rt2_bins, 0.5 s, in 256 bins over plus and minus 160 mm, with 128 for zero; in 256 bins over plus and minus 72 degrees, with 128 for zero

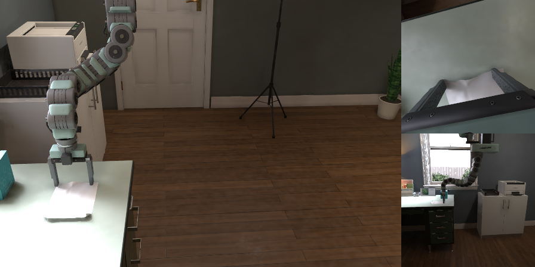R 571 -146 763, 0 0 -100, -4 100 0, 110. Base. Camera 1656 231 1565, -87 6 -49, 5 100 2

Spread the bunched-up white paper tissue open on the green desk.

0 98 128 134 128 128 128 0 128 128 128
